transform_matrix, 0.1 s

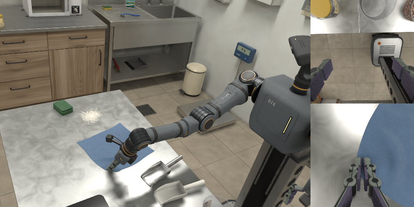R 735 -258 22, 29 -37 -89, -78 -62 0, 3. L 401 338 238, 0 0 -100, 0 -100 0, 106. Camera 1118 483 900, -50 -67 -54, -84 52 14
right matrix: 0.549 -0.784 0.288 0.735 -0.694 -0.620 -0.366 -0.258 0.465 0.001 -0.885 0.022; gripper: 0.003
left matrix: 1.000 0.000 -0.001 0.401 0.000 -1.000 -0.001 0.338 -0.001 0.001 -1.000 0.238; gripper: 0.106

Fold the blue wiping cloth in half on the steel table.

right matrix: 0.551 -0.785 0.283 0.734 -0.695 -0.619 -0.365 -0.259 0.462 0.005 -0.887 0.020; gripper: 0.006
left matrix: 1.000 0.000 -0.001 0.402 0.000 -1.000 0.000 0.338 -0.001 0.000 -1.000 0.238
